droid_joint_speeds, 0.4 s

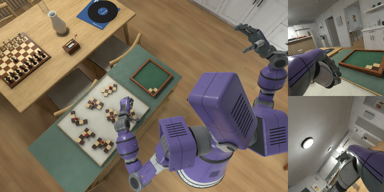R joints 39 42 17 120 -74 50 -120, 414 -199 546, 0 99 16, 97 -4 24, 96, tips 15 -12 123, 21 106 124, 4 106 125, -13 107 122. L joints -21 29 33 125 66 -47 -5, 345 338 108, 35 -34 -87, -94 -9 -34, 0, tips 15 -40 124, 23 -53 125, 7 -54 125, -10 -39 63. Torso joints 516. Base. Camera 5 338 1134, 34 -8 -94, -18 -98 2

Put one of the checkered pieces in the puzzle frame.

[0.00, 0.00, 0.00, 0.00, 0.00, 0.00, 0.00, 0.00, 0.000, 0.000, 0.000, 0.000, 0.000, 0.000, 0.000, 0.000, 0.000, 0.000, 0.000, 0.000, -0.24, -0.41, 0.19, 0.27, -0.42, 0.05, 0.28, 0.70, 0.000, 0.021, 0.000, 0.000, -0.019, 0.000, -0.003, -0.021, -0.001, 0.000, 0.000, 0.000, 0.000, 0.000, 0.000, 0.000]
